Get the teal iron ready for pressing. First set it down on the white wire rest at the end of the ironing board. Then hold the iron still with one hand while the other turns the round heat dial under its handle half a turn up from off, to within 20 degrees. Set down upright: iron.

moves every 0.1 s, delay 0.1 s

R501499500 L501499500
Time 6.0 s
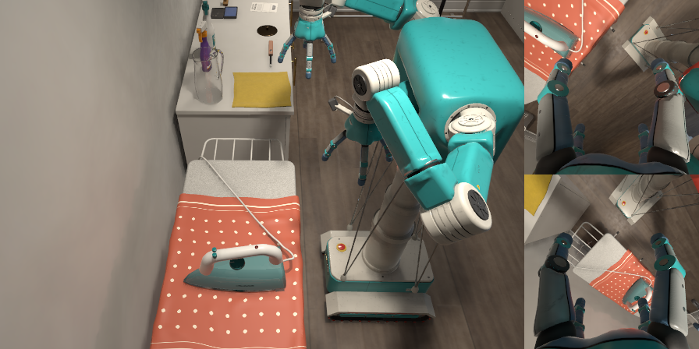C548 R533660497501600500498500400126t500427623i572500623m500572623r428500623e556638558 L557672415501600500501500600126t500573623i573500623m500427623r427500623e591651360

R501498500i502500499r498500499
Ri509500496r491500496
Ri512500494r488500494
Ri520500487r480500487
hold
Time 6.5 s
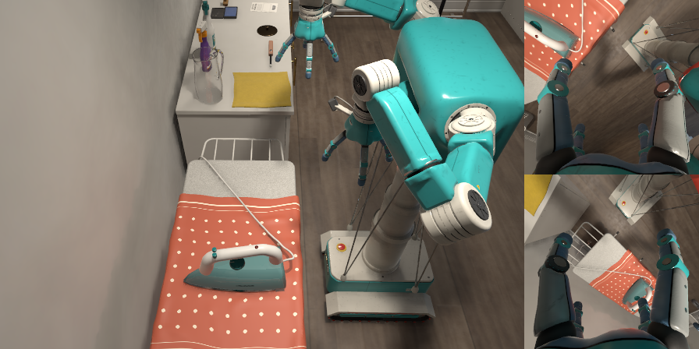C548 R533660497501600500498500400126t500427623i585500617m500572623r415500617e556638558 L557672415501600500501500600126t500573623i573500623m500427623r427500623e591651360

hold
Ri506500496r494500496
hold
hold
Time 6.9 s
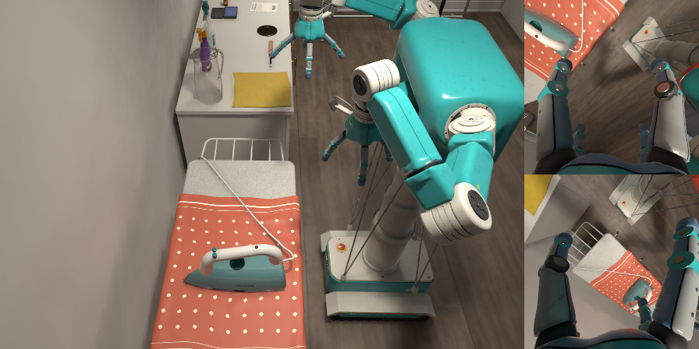C548 R533660497501600500498500400126t500427623i596500609m500572623r404500609e556638558 L557672415501600500501500600126t500573623i573500623m500427623r427500623e591651360

L500499499500498500500
L497501498501495500500t500499500i499500500m500501500r501500500e504497499
L493504496502491499500e507495498
L489506494502486499500e508495497
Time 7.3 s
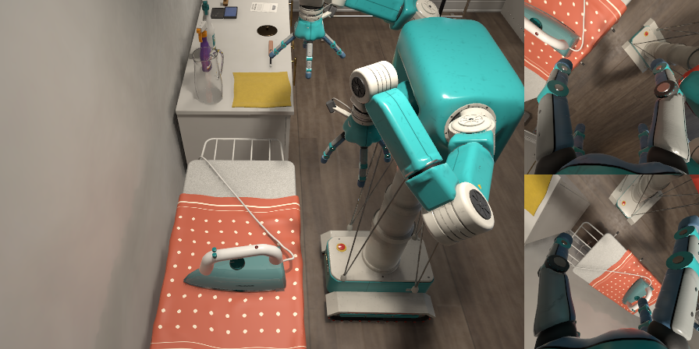C548 R533660497501600500498500400126t500427623i596500608m500572623r404500608e556638558 L556673414501600501496499600126t500572623i572500623m500428623r428500623e591651360

L487508492502482499500t500497501i495500502m500505502r505500502e509492498
L486509492503481499500t500499500i499500500m500501500r501500500e508492499
L485509492503481499500t500497501i496500501m500504501r504500501
L485509491503481498500t500494502i491500503m500509503r509500503
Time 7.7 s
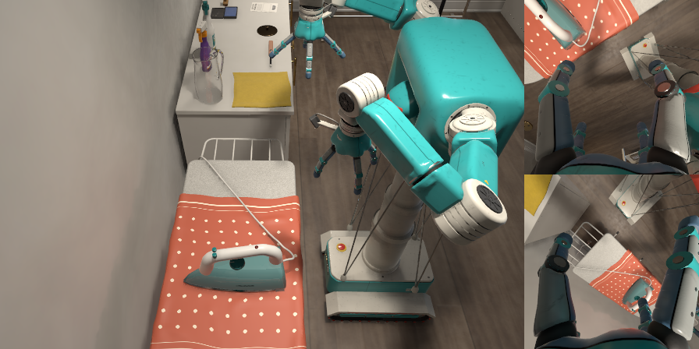C548 R533660497501600500498500400126t500427623i596500608m500572623r404500608e556638558 L550677411503600505471496595126t500570624i569500624m500431624r431500624e595648359

L485509491503480498500t500498501i498500501m500502501r502500501
L485509492503480499500t500495501i492500502m500508502r508500502
L485509492503481499500t500501499i501500499m500499499r499500499
L486509492503481499500t500494501i490500502m500510502r510500502
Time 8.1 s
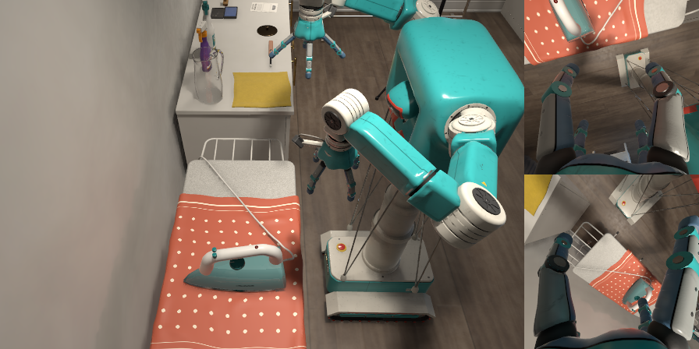C548 R533660497501600500498500400126t500427623i596500608m500572623r404500608e556638558 L542682407503599510441493581114t500565625i562500626m500438626r438500626e595650358

L486510491502481499500t500501499i503500499m500497499r497500499
L485510491502481498500t500495500i494500500m500506500r506500500
L485509492503481498500t500502499i506500498m500494498r494500498
L485509492503481499500t500503498i508500497m500492497r492500497
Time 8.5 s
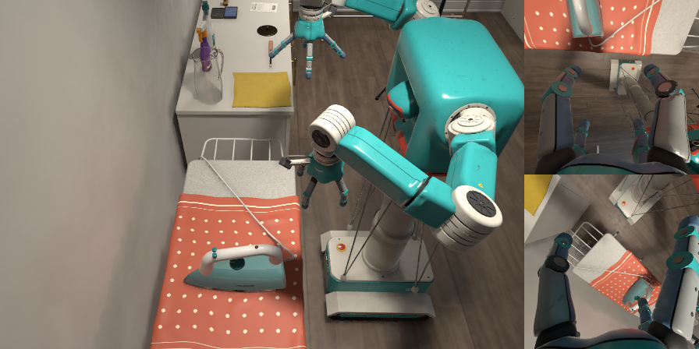C548 R533660497501600500498500400126t500427623i596500608m500572623r404500608e556638558 L535687403502599515421493560109t500562625i560500626m500440626r440500626e594652358

L486509491503480499500i507500497m500493497r493500497
L486509491503480499500t500501499i502500498m500498498r498500498
L486509492503481499500
L485509492502481499500t500499500i499500500m500501500r501500500
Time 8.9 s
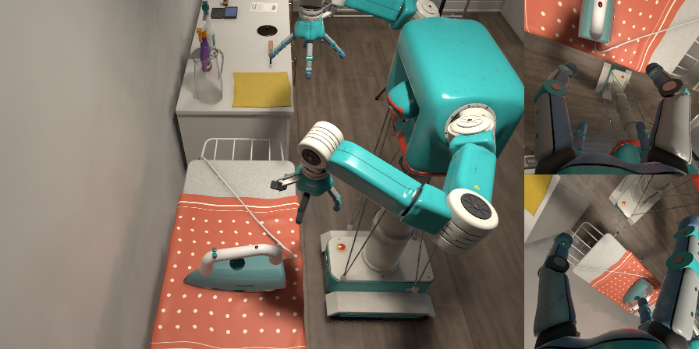C548 R533660497501600500498500400126t500427623i596500608m500572623r404500608e556638558 L529692400499598519406492534118t500565623i566500623m500434623r434500623e593654358

L485510492502481498500
L485510492503481498500t500499500i499500500m500501500r501500500
L486509491503481499500t500496501i495500501m500505501r505500501
L486509491503481499500t500492501i489500502m500511502r511500502
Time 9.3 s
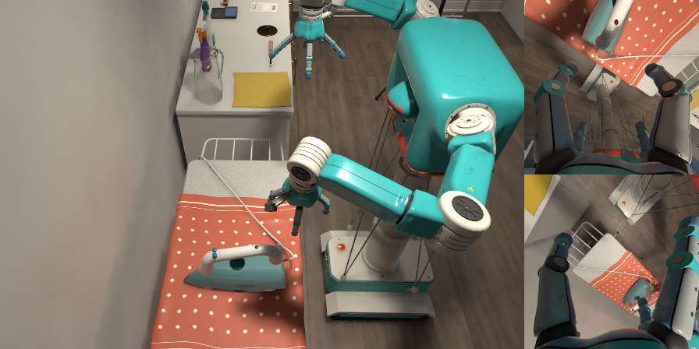C548 R533660497501600500498500400126t500427623i596500608m500572623r404500608e556638558 L523697397497597522401494510116t500564623i565500623m500435623r435500623e591656358

L486509492503480498500t500498501i497500501m500503501r503500501
L485509492503480498500t500495501i492500501m500508501r508500501
L485509492502481499500t500502499i501500499m500499499r499500499
L486509492502481499500t500497500i495500500m500505500r505500500
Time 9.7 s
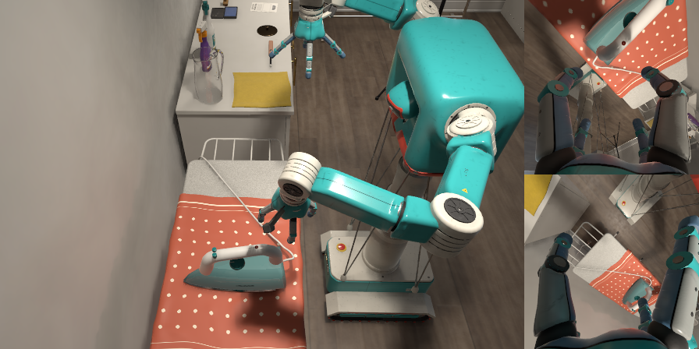C548 R533660497501600500498500400126t500427623i596500608m500572623r404500608e556638558 L516701393492597524402497480102t500559624i557500625m500443625r443500625e590659359

L486509492503481499500t500503499i505500499m500495499r495500499
L486509491503481499500t500502499i504500499m500496499r496500499
L485509491503481498500
L485509492503480498500t500500499i501500499m500499499r499500499
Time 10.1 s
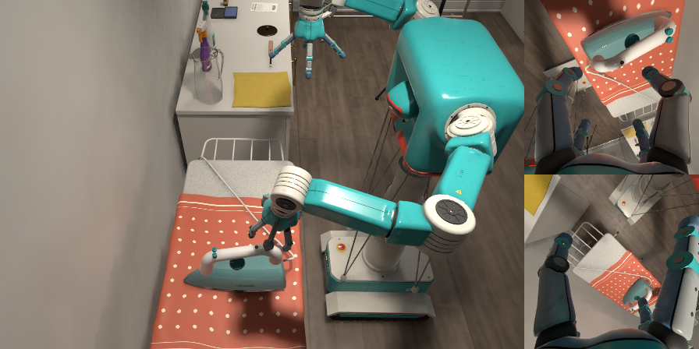C548 R533660497501600500498500400126t500427623i596500608m500572623r404500608e556638558 L509706389487596525411500454107t500561623i559500624m500441624r441500624e587661360

L485510492502480499500t500499500e493501504
L486510492502481499500
L483514493503482499500
L479522494503484499500
